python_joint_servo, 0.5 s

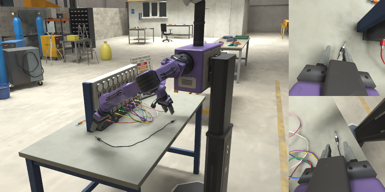R joints 73 -8 71 98 42 127 -12, 224 29 98, -11 -49 -86, -98 22 0, 43. L joints 112 93 39 108 52 41 -160, 473 479 98, 50 1 -87, 3 -100 0, 42. Torso joints 843. Base. Camera -510 1496 729, 51 -80 -30, -85 -53 -2
right.servo_j([1.279, -0.134, 1.231, 1.715, 0.739, 2.211, -0.201])
right.gripper.move(0.043)
left.servo_j([1.955, 1.629, 0.674, 1.877, 0.909, 0.709, -2.797])
left.gripper.move(0.042)
torso.move(0.843)
base.move(0.000, 0.000, 0.000)

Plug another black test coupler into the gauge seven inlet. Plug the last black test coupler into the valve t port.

right.servo_j([1.237, -0.156, 1.185, 1.661, 0.717, 2.164, -0.214])
left.servo_j([1.915, 1.548, 0.614, 1.826, 0.892, 0.591, -2.666])
